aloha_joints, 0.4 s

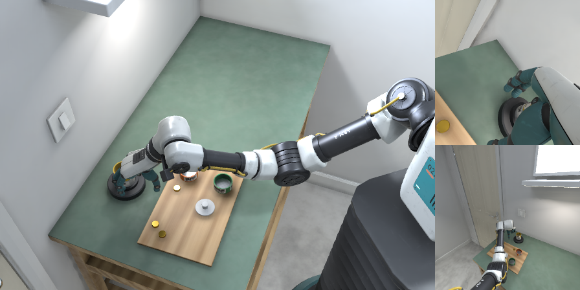R joints 42 15 76 6 -80 10, 628 -370 100, 1 0 -100, 97 -26 1, 75, tips 15 2 124, 24 92 125, 6 92 126, -10 40 66, -21 39 59. Torso joints 387. Base. Camera 661 352 1103, -21 -61 -76, -95 32 1
[0.727, 0.262, 1.331, 0.107, -1.403, 0.171, 0.78, 0.015, 0.002, 0.124, 0.024, 0.092, 0.125, 0.006, 0.092, 0.126, -0.010, 0.040, 0.066, -0.021, 0.039, 0.059, 0.387, 0.000, 0.000, 0.000]

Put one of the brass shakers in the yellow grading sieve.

[0.608, 0.130, 1.425, -0.024, -1.388, 0.219, 0.78, 0.015, 0.002, 0.124, 0.024, 0.092, 0.125, 0.006, 0.092, 0.126, -0.010, 0.040, 0.065, -0.021, 0.039, 0.059, 0.387, 0.000, 0.000, 0.000]
